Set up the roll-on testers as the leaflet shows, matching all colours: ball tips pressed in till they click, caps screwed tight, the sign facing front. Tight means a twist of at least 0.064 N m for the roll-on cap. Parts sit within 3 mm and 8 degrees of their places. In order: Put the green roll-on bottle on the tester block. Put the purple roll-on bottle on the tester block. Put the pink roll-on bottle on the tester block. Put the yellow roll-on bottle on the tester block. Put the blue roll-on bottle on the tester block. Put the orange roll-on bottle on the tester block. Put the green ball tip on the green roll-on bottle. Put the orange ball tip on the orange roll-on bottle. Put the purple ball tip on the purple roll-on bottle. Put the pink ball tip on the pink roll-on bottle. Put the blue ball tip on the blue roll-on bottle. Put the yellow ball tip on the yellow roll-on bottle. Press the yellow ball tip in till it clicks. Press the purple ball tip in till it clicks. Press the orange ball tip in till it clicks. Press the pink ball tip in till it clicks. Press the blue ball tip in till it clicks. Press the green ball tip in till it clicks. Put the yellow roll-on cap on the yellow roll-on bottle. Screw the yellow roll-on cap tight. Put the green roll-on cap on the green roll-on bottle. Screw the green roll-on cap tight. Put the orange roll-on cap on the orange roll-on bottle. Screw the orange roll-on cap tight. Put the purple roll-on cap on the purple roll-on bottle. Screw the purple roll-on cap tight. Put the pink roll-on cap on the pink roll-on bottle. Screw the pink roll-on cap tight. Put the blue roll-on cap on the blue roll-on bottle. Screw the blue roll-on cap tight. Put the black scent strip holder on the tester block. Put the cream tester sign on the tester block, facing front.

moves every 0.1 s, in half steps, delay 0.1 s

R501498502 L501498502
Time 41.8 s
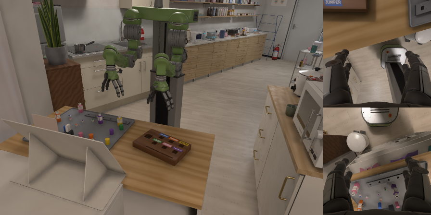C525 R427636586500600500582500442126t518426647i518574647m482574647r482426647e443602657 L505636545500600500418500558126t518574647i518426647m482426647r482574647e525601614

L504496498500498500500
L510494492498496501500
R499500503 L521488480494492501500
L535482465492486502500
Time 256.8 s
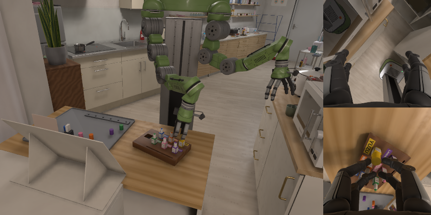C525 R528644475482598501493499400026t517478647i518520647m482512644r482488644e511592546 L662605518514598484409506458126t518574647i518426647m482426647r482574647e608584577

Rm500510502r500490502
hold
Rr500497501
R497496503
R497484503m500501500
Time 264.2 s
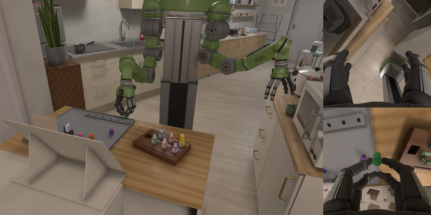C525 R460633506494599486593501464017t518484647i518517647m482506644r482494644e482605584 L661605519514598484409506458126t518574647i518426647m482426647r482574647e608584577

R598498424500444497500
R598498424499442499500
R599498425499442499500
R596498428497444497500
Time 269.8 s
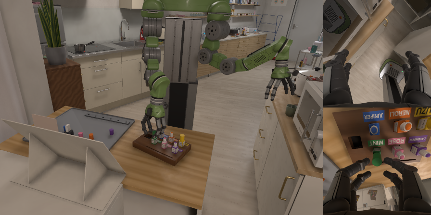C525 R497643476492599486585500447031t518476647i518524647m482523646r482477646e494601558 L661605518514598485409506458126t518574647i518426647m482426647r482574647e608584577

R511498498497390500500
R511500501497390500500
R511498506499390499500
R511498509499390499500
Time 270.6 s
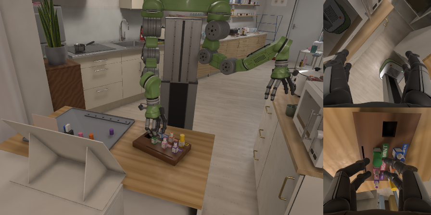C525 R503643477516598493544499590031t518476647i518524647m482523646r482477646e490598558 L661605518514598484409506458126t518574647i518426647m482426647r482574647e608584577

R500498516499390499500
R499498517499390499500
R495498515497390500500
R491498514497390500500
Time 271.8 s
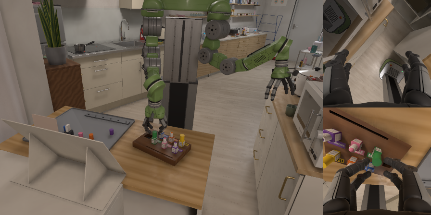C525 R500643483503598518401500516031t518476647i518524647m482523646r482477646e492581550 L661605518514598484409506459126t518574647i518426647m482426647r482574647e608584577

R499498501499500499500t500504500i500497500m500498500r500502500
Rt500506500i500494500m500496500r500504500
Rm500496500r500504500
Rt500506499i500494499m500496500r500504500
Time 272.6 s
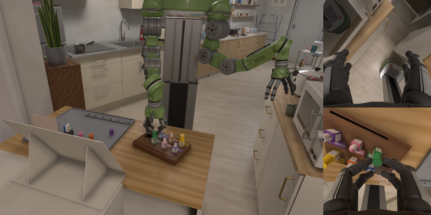C525 R500643483504598517401501516019t518483647i518519647m482517646r482484646e492582550 L661605518514598484409506458126t518574647i518426647m482426647r482574647e608584577

Rm500496500r500504500
Rm500496500r500504500
R500500503500502500500t500502499i500497499m500499500r500501500
R501500504500516500500t500507498i500490497m500494498r500506498
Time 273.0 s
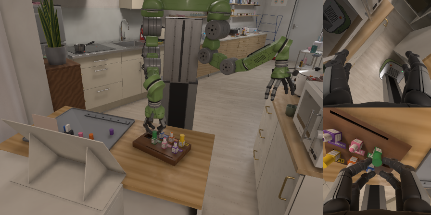C525 R500643483504598517401501517020t518482647i518519647m482512646r482488646e492582550 L661605518514598484409506458126t518574647i518426647m482426647r482574647e608584577

R503500503500532500500t500511496i500484494m500488495r500512495
R506500500500554500500t500514494i500480491m500484492r500516492
R509500498500576500500i500481492m500489494r500511494
R509498495500594500500t500514495i500480492m500489495r500511495
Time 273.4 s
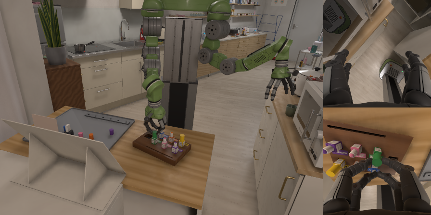C525 R501643483509598515412501547016t518484646i518517646m482506644r482495644e492584551 L661605518514598484409506458126t518574647i518426647m482426647r482574647e608584577

R507498493500604500500
R506500492500608500500
R504500489499608499500
R501500489499608499500
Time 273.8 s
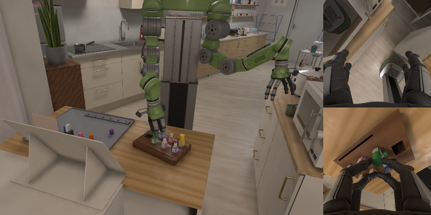C525 R503643480517598505470501595016t518484647i518517646m482506644r482495644e490591554 L661605518514598485409506458126t518574647i518426647m482426647r482574647e608584577

R498500489501610499500
R495500488501610499500
R494500490500608500500
R492500491500608500500
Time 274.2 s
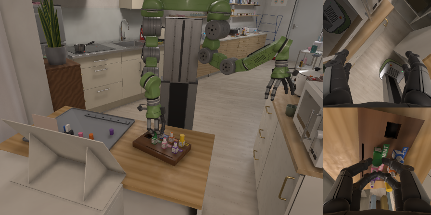C525 R503643477515598491550500587016t518484647i518517646m482506644r482495644e490597558 L661605518514598485409506458126t518574647i518426647m482426647r482574647e608584577

R489500494500610500500
R486500496500610500500
R485500498500610500500
R484500500500608500500
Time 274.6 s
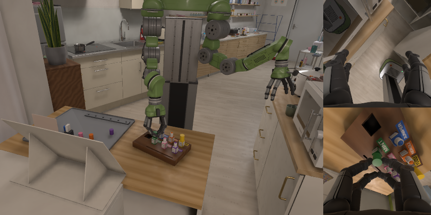C525 R500643475503598483598501522016t518484647i518517646m482506644r482495644e492601561 L661605519514598484409506458126t518574647i518426647m482426647r482574647e608584577

R484500503500608500500
R486500505499610499500
R488500508499610499500
R489500512500610500500
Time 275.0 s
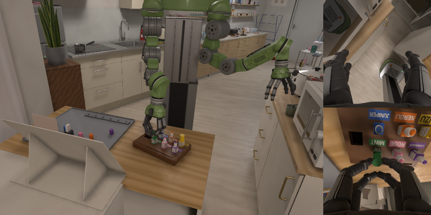C525 R497643476490598485582500443016t518484647i518517646m482506644r482495644e494601560 L661605519514598484409506458126t518574647i518426647m482426647r482574647e608584577

R489500512500608500500
R494500514500608500500
R495500515501610499500
R498500515501610499500
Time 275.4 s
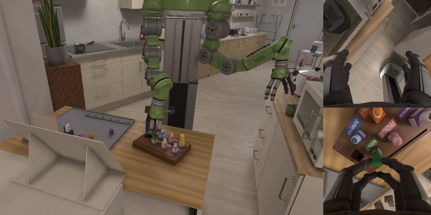C525 R495644479482598498514500401016t518484647i518517646m482506644r482495644e495599555 L661605518514598484409506458126t518574647i518426647m482426647r482574647e608584577

R500500516500606500500
R502500514500588500500
R502500511500568500500
R500498506500538500500
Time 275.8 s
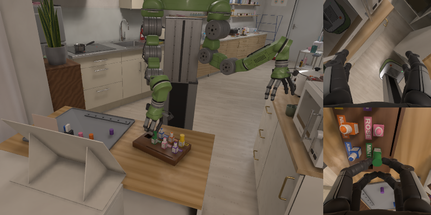C525 R496644482486598510444501417016t518484647i518517646m482506644r482495644e495597551 L661605518514598484409506458126t518574647i518426647m482426647r482574647e608584577

R498498504500512500500
hold
hold
hold
hold
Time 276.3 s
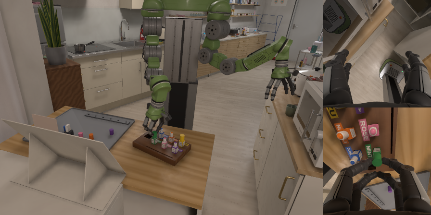C525 R496644482487598512436501423016t518484647i518517647m482506644r482495644e495596550 L661605518514598484409506458126t518574647i518426647m482426647r482574647e608584577

hold
R497498503
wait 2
R497498503500496500500t500511496i500485495m500492496r500508496
R496498501500492500500t500504499i500495499m500497499r500503499
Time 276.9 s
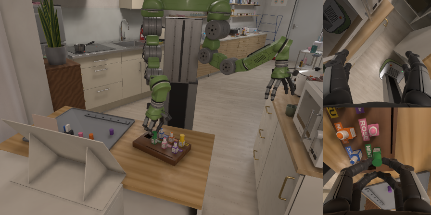C525 R496644482487598512436501423016t518484647i518517647m482506644r482495644e495596550 L661605518514598485409506458126t518574647i518426647m482426647r482574647e608584577

R496500501500492500500t500499500i500501500m500501500r500499500
R497500503500490500500t500499500m500501500r500499500
R497500500499480501500t500498500i500501500m500502500r500498500
R496500498497466500500t500498500i500502500m500502500r500498500
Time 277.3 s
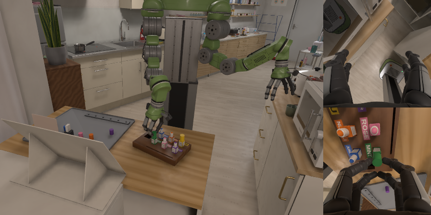C525 R495644482486598511441501419020t518483647i518519647m482508644r482493644e495596550 L661605518514598484409506458126t518574647i518426647m482426647r482574647e608584577

R496498496499444499500t500494500i500506500m500508501r500492501
R495498494500424500500t500493499i500507499m500512501r500487501
R495498491500406500500t500497500i500504500m500512502r500487502
R499498487500394500500i500501500
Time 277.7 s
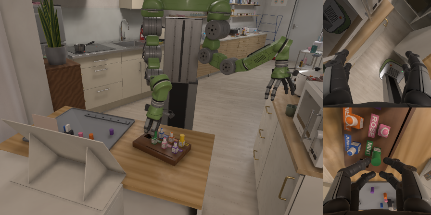C525 R495644480483598504478500402030t518477647i518523647m482514645r482486645e495598553 L661605518514598485409506458126t518574647i518426647m482426647r482574647e608584577

R502498487499388501500t500501500i500499500m500505501r500495501
R505498490499386501500
R508500491500386500500
R509500492500388500500
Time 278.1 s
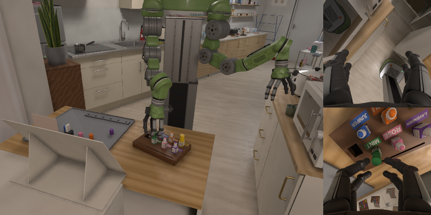C525 R496644477485598490557500418031t518477647i518524647m482522646r482477646e495601558 L661605518514598485409506458126t518574647i518426647m482426647r482574647e608584577

R510498496499388499500
R511498498499386499500
R513498499500386500500
R512500505499388501500
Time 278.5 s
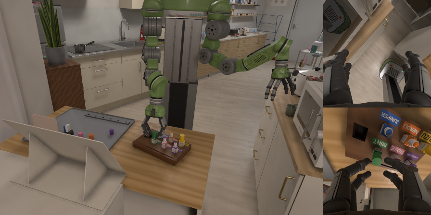C525 R499644475498598482600500490031t518477647i518524647m482523646r482477646e493602561 L661605518514598485409506458126t518574647i518426647m482426647r482574647e608584577

R512500508499386501500
R512498511500386500500
R508498512500388500500
R505500514500386500500
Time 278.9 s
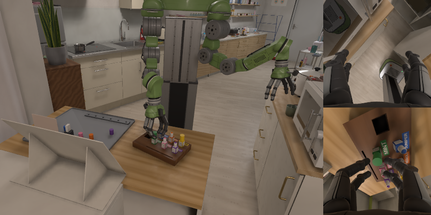C525 R502644476512598487572501569031t518477647i518524647m482523646r482477646e491600560 L661605518514598484409506458126t518574647i518426647m482426647r482574647e608584577

R503498516500386500500
R502496517500386500500
R497498518500386500500
R493500517500388500500
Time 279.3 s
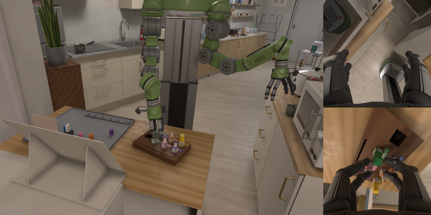C525 R503644479517598500494501600031t518477647i518524647m482523646r482477646e490595555 L661605518514598484409506458126t518574647i518426647m482426647r482574647e608584577

R491498514500386500500
R488498513499386501500
R487498512499386501500
R487498509500390500500
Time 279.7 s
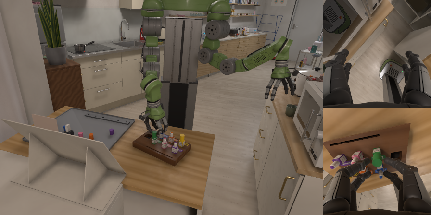C525 R501644482511599513421501561031t518477647i518524647m482523646r482477646e491588551 L661605518514598484409506458126t518574647i518426647m482426647r482574647e608584577

R488498505500412500500
R490498504500438500500
R494498502500466500500
hold
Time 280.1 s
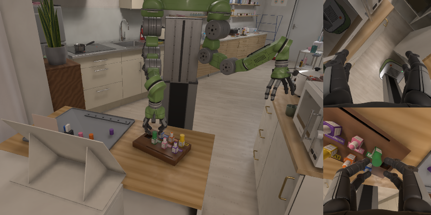C525 R499644484500599517400500498031t518477647i518524647m482523646r482477646e493582550 L661605518514598484409506458126t518574647i518426647m482426647r482574647e608584577

hold
R497500503500500500500
hold
Rt500503500i500497500m500498500r500502500
Rt500505500i500495500m500495500r500505500
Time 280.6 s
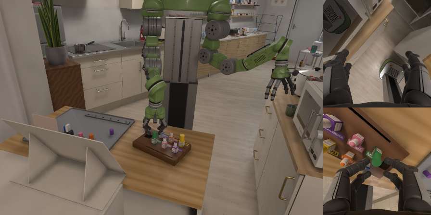C525 R499644484499598517400500493031t518477647i518524647m482523646r482477646e493582550 L661605518514598485409506458126t518574647i518426647m482426647r482574647e608584577

Rt500505500i500495500
Rt500505500i500495500m500495500r500505500
Rt500505500i500495500m500495500r500505500
Rt500501500i500495500m500495500r500505500
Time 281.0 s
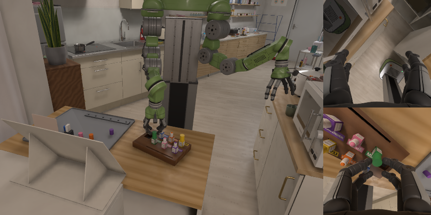C525 R499644484499598517400500493020t518483647i518519647m482518646r482482646e493582550 L661605518514598484409506458126t518574647i518426647m482426647r482574647e608584577

R499498501i500500499m500495500r500505500
Ri500500499m500495500r500505500
Rt500502499i500498499m500498500r500502500
Rt500508497i500487496m500492496r500508496
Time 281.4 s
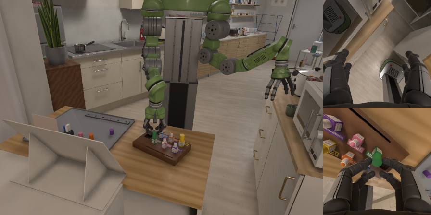C525 R499644483499598517400500493020t518482647i518519647m482512647r482488647e493582550 L661605518514598485409506458126t518574647i518426647m482426647r482574647e608584577

R500498503500502500500t500515494i500477491m500483491r500517491
R501498504500516500500t500519492i500472487m500478488r500522488
R503498503500532500500m500483491
R505498503499554499500t500519491i500474488r500517491
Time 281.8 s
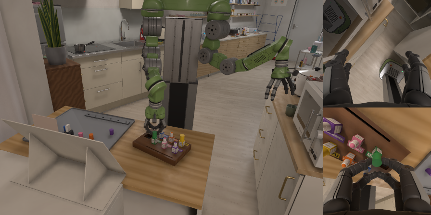C525 R499644484501598518400500502016t518484647i518516646m482505643r482495643e493582550 L661605518514598484409506458126t518574647i518426647m482426647r482574647e608584577

R508500501499576499500
R509500498500594500500
R509500495500604500500
R509498492500608500500e494522514 Le500502497
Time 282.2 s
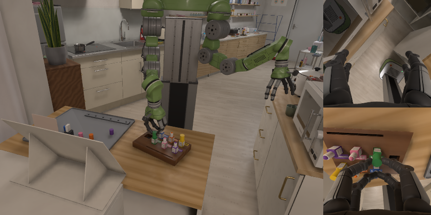C525 R502644483510599514419500559016t518484646i518516646m482505643r482495643e491587551 L661605518514598484409506458126t518574647i518426647m482426647r482574647e608584577

R508498491500610500500
R505500490500612500500
R501500489500610500500
R498500489500610500500
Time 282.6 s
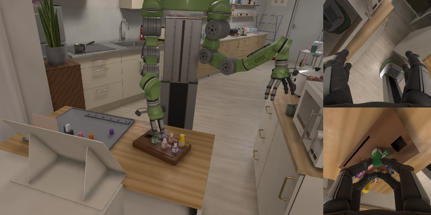C525 R503644480517599501489500599016t518484646i518516646m482505643r482495643e490593555 L661605518514598484409506458126t518574647i518426647m482426647r482574647e608584577

R495500488500610500500
R492498488500612500500
R491498490500610500500
R489500494499610501500
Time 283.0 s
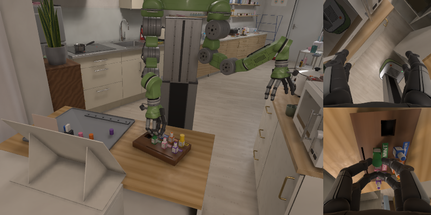C525 R502644476512599489567500575016t518484646i518516646m482505643r482495643e490598559 L661605518514598485409506458126t518574647i518426647m482426647r482574647e608584577

R486500496499610501500
R485500498499610499500
R484500500499612499500
R484498503500612500500
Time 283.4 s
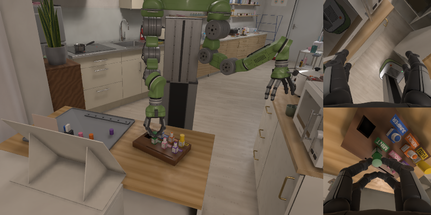C525 R499644475500598482600500501016t518484646i518516646m482505643r482495643e492601561 L661605519514598484409506458126t518574647i518426647m482426647r482574647e608584577

R484498506500610500500
R487500509500610500500
R488498511500610500500
R489498515500610500500
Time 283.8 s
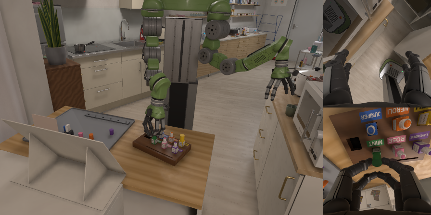C525 R496644476487598488567500426016t518484646i518516646m482505643r482495643e494601559 L661605518514598484409506458126t518574647i518426647m482426647r482574647e608584577

R493498517500608500500
R496500514500596500500
R498500513500582500500
R496498511500568500500
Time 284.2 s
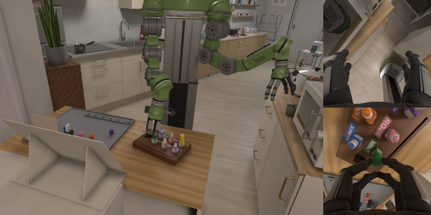C525 R495644479483598500498500400016t518484646i518516646m482505643r482495643e495599554 L661605518514598484409506458126t518574647i518426647m482426647r482574647e608584577

R498498510500556500500
R499498508500544500500
R498498507500534500500
R498498504499520499500
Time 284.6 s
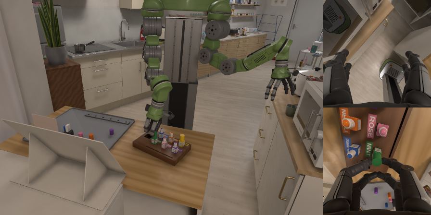C525 R495644481484598507460500409016t517484646i518516646m482505643r482495643e495598552 L661605518514598484409506458126t518574647i518426647m482426647r482574647e608584577

hold
hold
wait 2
Rt501510496i499486495m500491496r500509496
Rt500501500i500499500m500499500r500501500
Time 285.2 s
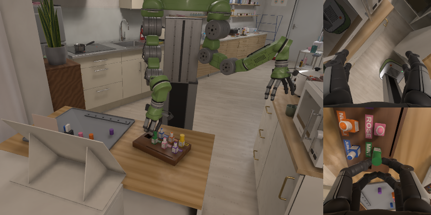C525 R495644481485599508455500411015t517484646i518516646m482505643r482495643e495598552 L661605518514598484409506459126t518574647i518426647m482426647r482574647e608584577

Rt500499500i500501500m500501500r500499500
Rt500499500i500501500m500501500r500499500
Rt500498499i500502499m500502499r500498499
Rt500497500i500502500m500502500r500498500
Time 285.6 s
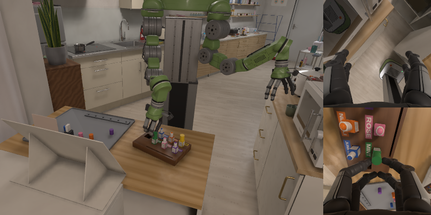C525 R495644481485599508454500411019t517482647i518518647m482507644r482493644e495597552 L661605518514598485409506458126t518574647i518426647m482426647r482574647e608584577

Rt501492500i500508500m500513502r500487502
Rt501494500i500506500m500514502r500486502
Rm500513502r500487502
Rr500492501
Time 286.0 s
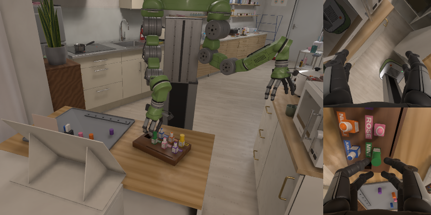C525 R495644481485599508454500411032t518475646i518524646m482519645r482481645e495597552 L661605518514598484409506458126t518574647i518426647m482426647r482574647e608584577

R498494504m500504501r500496501
R498482504
R484470503500492500500m500502501r500499501
R464460505502478496500
